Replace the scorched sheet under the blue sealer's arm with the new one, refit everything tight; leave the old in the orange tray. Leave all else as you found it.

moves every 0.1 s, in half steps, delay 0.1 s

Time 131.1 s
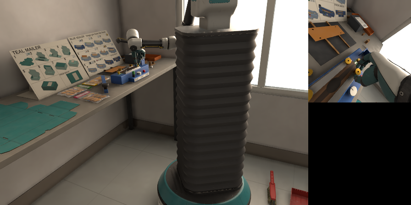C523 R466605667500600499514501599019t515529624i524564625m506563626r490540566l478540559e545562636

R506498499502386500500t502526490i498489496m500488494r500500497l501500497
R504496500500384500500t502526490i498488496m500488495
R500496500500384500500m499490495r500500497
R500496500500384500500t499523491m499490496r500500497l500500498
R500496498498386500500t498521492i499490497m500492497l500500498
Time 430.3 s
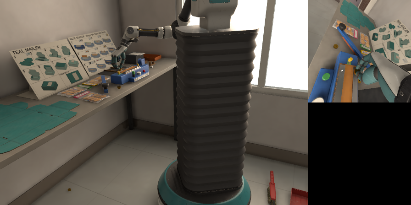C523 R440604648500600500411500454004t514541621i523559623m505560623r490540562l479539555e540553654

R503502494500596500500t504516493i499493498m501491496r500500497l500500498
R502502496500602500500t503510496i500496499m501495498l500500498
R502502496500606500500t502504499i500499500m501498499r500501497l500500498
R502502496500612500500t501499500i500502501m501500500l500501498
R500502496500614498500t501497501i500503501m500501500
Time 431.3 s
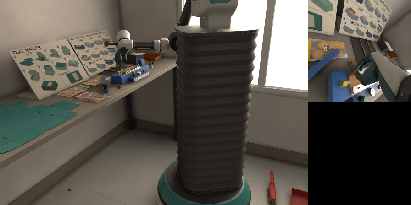C523 R440604648499600500483500598009t514538622i523562625m506561624r490542558l478541552e525561616

R500504498500610498500t501495501i500502500m500502500l501498503
R500502498500576496500t501490503i500504501m500505501r500498506l501498505
R502502498500534496500t502490503r500500504l500499503
Rt502489503r500500504l500500502
Rt503488502r500500502l500500502
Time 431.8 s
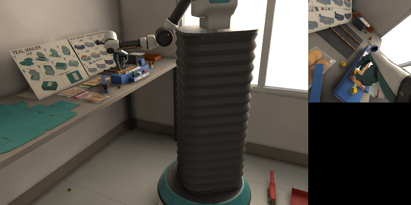C523 R440604648499600501535500594015t513535623i523565625m506565625r490541563l478539557e511554613

Rt503487502r500500502
R501506494t503487502
R499506494t502489502r500499501l500500501
R498500496500480498500t500497500i500504500m500504500r500499501
R502498498500440500500t499501500
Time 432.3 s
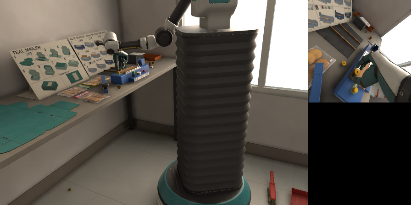C523 R439605648500600500531499595030t516521625i523566626m506566625r490540566l478539559e512555613

R504498498500404500500t499503499
R506496499500388500500
R504496498500386500500l501500500
R502496500500384500500
R500496498500384502500
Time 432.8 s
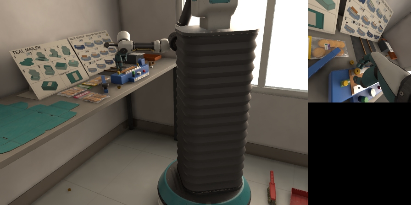C523 R440606648501600500445500583030t516524624i523569626m506569625r490540566l479539559e534564621

R500496498500384502500
R500496498500386502500
R500496500498388502500
R500496498498392500500
R498494498498398500500
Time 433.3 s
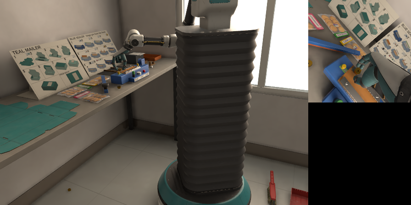C523 R440606648500600501400500502030t516524624i523569626m506569625r490540566l479539559e544559644

R498496498498402500500
R500496500498402500500
R500496500498402500500
R500494498498402500500
R498494498496400500500
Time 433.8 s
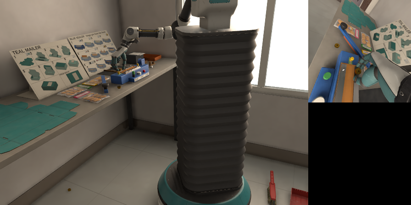C523 R440606648500600501432501426030t516524624i523569626m506569625r490540566l479539559e533550655

R498494500498396500500t499504500i500496500m500495500
R498494498498392500500
R500492496498414498500i500495500
R500492496498490498500t500503500i500496500m500496500
R504494498500562498500t500503500
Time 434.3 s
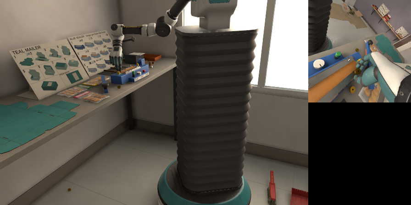C523 R439606647499600500491500400021t515528624i523564626m506564625r490540566l479539559e513544648

R508494499500598500500t500501500i500499500m500501500
R506492499498606502500t501507498i500495498m500497498r500500499l500500499
R502494496498602502500t502516495i499491497m500492497r500500497l500500497
R500496496498600500500t502522492i498488496m499488495l501500497
R500496498500598500500t502521492i498488496m499486494r500500497
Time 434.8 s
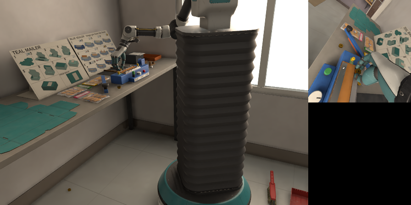C523 R440606647500600500419500441014t515534623i524561625m506564625r490540563l479539557e537552655

R500496498500598502500r500500497l501501498
R500496500500598502500i498488496l500500498
R500496500500600502500t502518493i498489496m500487495r500500497l500500498
R500496500502606500500t501516495i498490497m500488496r500500497l500500498
R500496500502612498500t500513496i499491497m500489496l500501498
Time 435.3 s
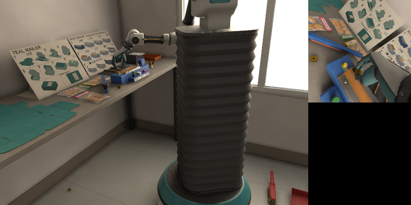C523 R440605647500600499403500523013t516534623i524561625m506563625r490540560l479539554e544561639

R502498500502614498500t500512496i499492497m499491496r500501497l500501498
R502498500504616500500t499509497i499494498m499492497
R502498500504616500500t499506498i499495499m500494498l500501499
R502496500502614498500r500501499l500501499
R502496500502614498500t499506499i499496499m500496499
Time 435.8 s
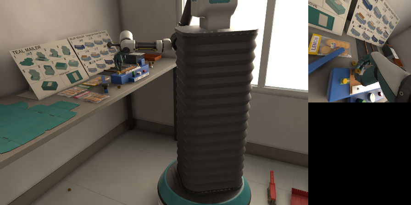C523 R440605647500600499466500594014t516532623i525561625m506562625r490541557l478541552e529563618

R504498500502614498500t500503499i499499499m499499499
R504496500502600500500t500501500i500501500m499501500r500499500l500499501
R504496498500528500500t501498500i500504500m500504500
R504498498500446500500t501497500i500505500m500506500
R506498501500398500500t500494500i500507500m500506500r500500503l500500502
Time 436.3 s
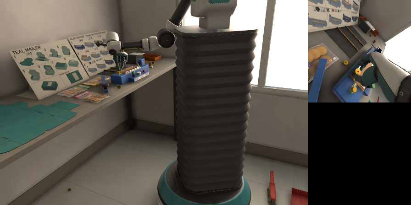C523 R440606648500600500508500600020t516530624i524564625m506565625r490541557l478540552e518558614

R504494500500386500500t499494500m500504500r500499504l501500503
R500494498500384502500t499496500i499503500r500500507l501499503
R498494498500384502500m501501500l501498503
R498494498500382502500l501498503
R498494498500382502500r500500502
